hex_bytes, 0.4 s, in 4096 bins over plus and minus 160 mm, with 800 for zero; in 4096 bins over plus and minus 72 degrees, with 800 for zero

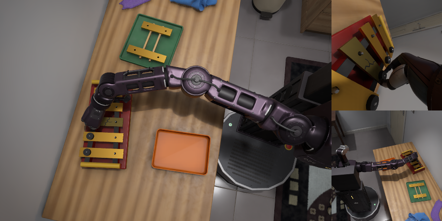R -278 807 170, -48 87 11, -24 -1 -97, 11, tips 13 23 104, 12 55 105, 5 37 53, -8 35 47, -18 35 43. Base. Camera 892, -1 97 25, 100 1 0

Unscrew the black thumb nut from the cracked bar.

80680E807835811861FFF80077F82D7EC87C82F8008008007F48107F2800800800800800800
